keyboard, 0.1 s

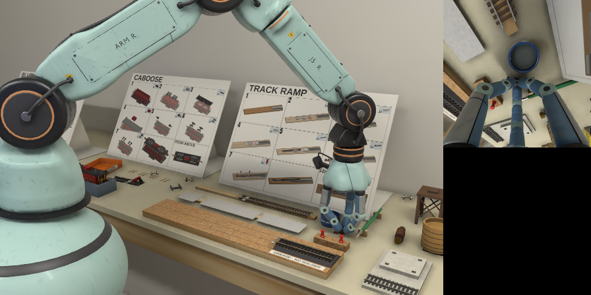R 250 430 831, 1 100 1, 100 -1 -2, 5, tips 0 -11 147, 9 6 147, -9 5 147. Base. Camera 451, -1 29 96, 100 2 0

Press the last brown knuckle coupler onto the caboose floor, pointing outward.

> a2 s1 q3 x2 index 0 -1 -1
